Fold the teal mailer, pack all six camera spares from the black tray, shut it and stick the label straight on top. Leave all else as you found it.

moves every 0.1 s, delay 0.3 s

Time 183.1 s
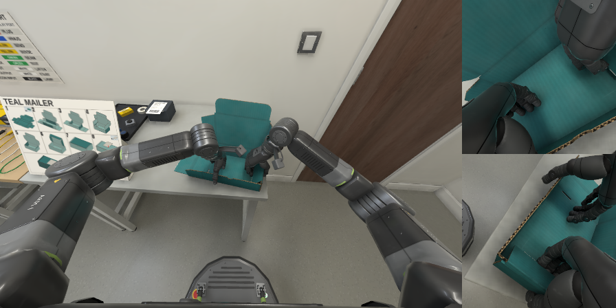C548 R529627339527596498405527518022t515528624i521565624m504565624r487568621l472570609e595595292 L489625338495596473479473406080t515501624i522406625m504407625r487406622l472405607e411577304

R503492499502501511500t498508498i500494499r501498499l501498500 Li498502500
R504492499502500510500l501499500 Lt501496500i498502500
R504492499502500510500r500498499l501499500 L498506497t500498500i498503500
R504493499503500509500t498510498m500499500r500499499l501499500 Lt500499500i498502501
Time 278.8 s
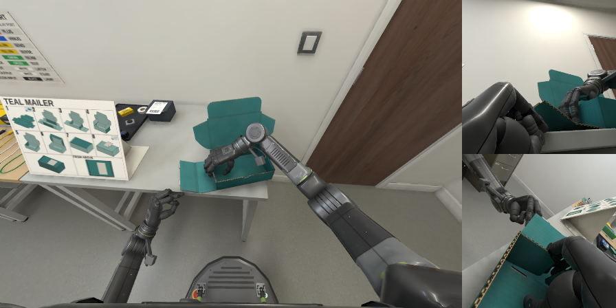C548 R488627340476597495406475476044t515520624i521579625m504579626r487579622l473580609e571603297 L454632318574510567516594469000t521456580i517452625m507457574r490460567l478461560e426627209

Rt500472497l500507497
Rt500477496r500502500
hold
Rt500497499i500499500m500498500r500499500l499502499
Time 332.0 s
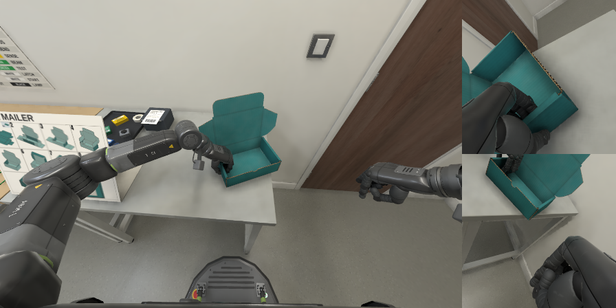C548 R593598302500600502442499582000t521544581i517548624m506544574r490540567l478539560e627592223 L491626339494600498403494475003t516462623i520443624m503445622r488444619l473442609e402577300

hold
hold
Lt500475489i500514494r500500501
hold
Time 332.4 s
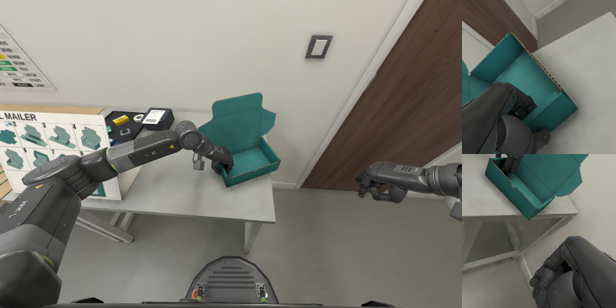C548 R593598302500600501442499582000t521544581i517548624m506544574r490540567l478539560e627592223 L491626340494600498403494475003t516462623i520443624m503445622r488444619l473442609e403577300

hold
L497500504500502500500r500502500
L496500507500504500500
L494500510500506500500
L494500510500507500500
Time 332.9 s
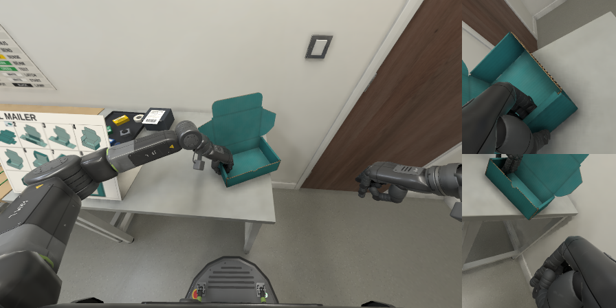C548 R593598302500600501442499582000t521544581i517548624m506544574r490540567l478539560e627592223 L491626340494600498403494475003t516462623i519443624m503445622r488444620l473442609e403577300

L492500511500507500500t499475489r500502500
L492500512500508500500
L491500513500509500500
L491500514500510500500
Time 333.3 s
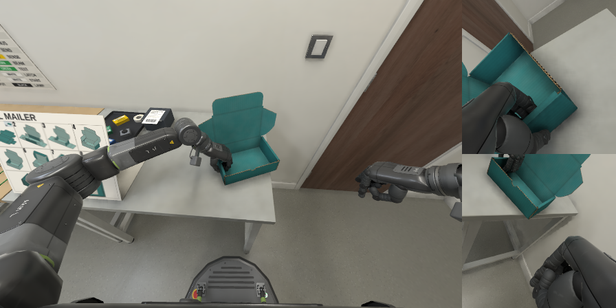C548 R593598302500600501442499582000t521544581i517548624m506544574r490540567l478539560e627592223 L489626343494600498402494484003t516462623i519443624m503445622r488446620l473442609e404577301

L491500515500510500500r500502499
L491500515500510500500
L491500516501510500500
L491500516501510500500
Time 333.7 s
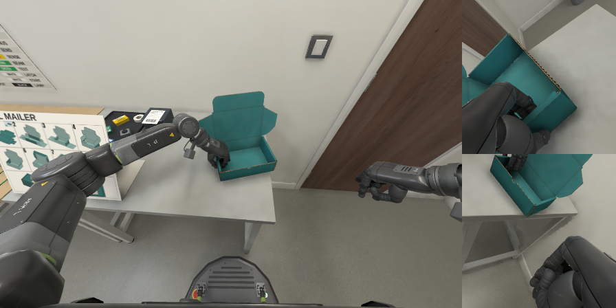C548 R593598302500600501442499582000t521544581i517548624m506544574r490540567l478539560e627592223 L486626349494600499400494496003t516462623i519443624m503445622r488447621l473442609e407576302

L490500515500510500500
L491499515500510500500
L491499515500510500500
L492500515500510500500t498474488
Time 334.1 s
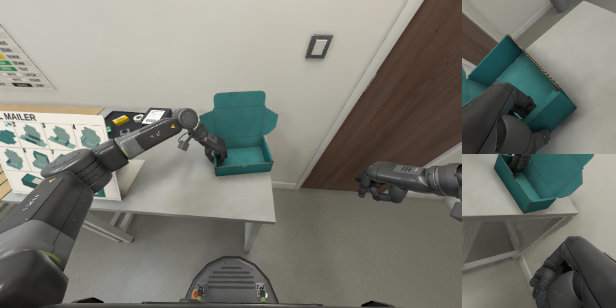C548 R593598302500600501442499582000t521544581i517548624m506544574r490540567l478539560e627592223 L483626355494600500401494510003t516462623i519443624m503445622r487447620l473442609e411576305

L491500514500510500500
L491500513501509500500
L492500512501508500500
L493500511500508500500
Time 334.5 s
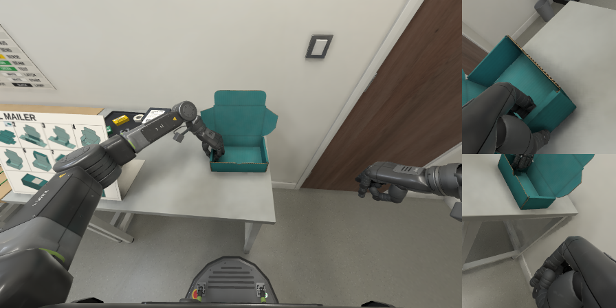C548 R593598302500600501442499582000t521544581i517548624m506544574r490540567l478539560e627592223 L479626361494600500403494523003t516462623i519443624m503445622r487447620l473442609e417574308

L494500510500507500500
L495500509500506500500
L495500507500505500500i501515494m501509495r501502499
L496500505500504500500
